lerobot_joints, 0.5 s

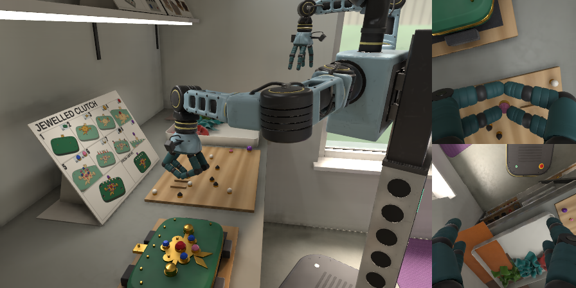R joints -1 141 23 115 -36 84 123, 365 -248 327, 0 0 -100, 0 100 0, 112, tips 19 -66 131, 19 66 131, -19 66 131, -19 -66 131. L joints 96 98 -100 114 -100 89 30, 353 487 89, -3 13 -99, 97 24 0, 0, tips 19 6 108, 19 -7 108, -19 -10 110, -19 11 110. Torso joints 629. Base. Camera -167 1001 476, 58 -73 -36, -78 -62 0
{"right_j1.pos": -0.8, "right_j2.pos": 140.6, "right_j3.pos": 23.4, "right_j4.pos": 114.5, "right_j5.pos": -36.1, "right_j6.pos": 84.1, "right_j7.pos": 123.0, "right_grip.pos": 100, "right_thumb_x.pos": 18.6, "right_thumb_y.pos": -65.8, "right_thumb_z.pos": 131.2, "right_index_x.pos": 18.6, "right_index_y.pos": 65.7, "right_index_z.pos": 131.2, "right_middle_x.pos": -18.6, "right_middle_y.pos": 65.7, "right_middle_z.pos": 131.2, "right_ring_x.pos": -18.6, "right_ring_y.pos": -65.7, "right_ring_z.pos": 131.2, "left_j1.pos": 95.6, "left_j2.pos": 98.4, "left_j3.pos": -100.5, "left_j4.pos": 113.8, "left_j5.pos": -99.5, "left_j6.pos": 89.5, "left_j7.pos": 30.0, "left_grip.pos": 0, "left_thumb_x.pos": 18.6, "left_thumb_y.pos": 6.3, "left_thumb_z.pos": 107.9, "left_index_x.pos": 18.6, "left_index_y.pos": -6.6, "left_index_z.pos": 107.8, "left_middle_x.pos": -18.6, "left_middle_y.pos": -9.9, "left_middle_z.pos": 109.6, "left_ring_x.pos": -18.6, "left_ring_y.pos": 11.0, "left_ring_z.pos": 109.7, "t1.pos": 629.5, "forward.pos": 0.0, "left.pos": 0.0, "turn_left.pos": 0.0}

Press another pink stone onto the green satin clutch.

{"right_j1.pos": -0.8, "right_j2.pos": 140.7, "right_j3.pos": 23.4, "right_j4.pos": 114.4, "right_j5.pos": -36.0, "right_j6.pos": 84.1, "right_j7.pos": 123.0, "right_grip.pos": 100, "right_thumb_x.pos": 18.6, "right_thumb_y.pos": -65.8, "right_thumb_z.pos": 131.2, "right_index_x.pos": 18.6, "right_index_y.pos": 65.7, "right_index_z.pos": 131.2, "right_middle_x.pos": -18.6, "right_middle_y.pos": 65.7, "right_middle_z.pos": 131.2, "right_ring_x.pos": -18.6, "right_ring_y.pos": -65.7, "right_ring_z.pos": 131.2, "left_j1.pos": 97.4, "left_j2.pos": 112.7, "left_j3.pos": -98.4, "left_j4.pos": 109.6, "left_j5.pos": -101.4, "left_j6.pos": 90.3, "left_j7.pos": 4.9, "left_grip.pos": 0, "left_thumb_x.pos": 18.6, "left_thumb_y.pos": 5.7, "left_thumb_z.pos": 107.5, "left_index_x.pos": 18.6, "left_index_y.pos": -5.8, "left_index_z.pos": 106.8, "left_middle_x.pos": -18.6, "left_middle_y.pos": -5.5, "left_middle_z.pos": 107.1, "left_ring_x.pos": -18.6, "left_ring_y.pos": 5.8, "left_ring_z.pos": 106.6, "t1.pos": 628.7, "forward.pos": -0.1, "left.pos": 0.1, "turn_left.pos": 0.0}
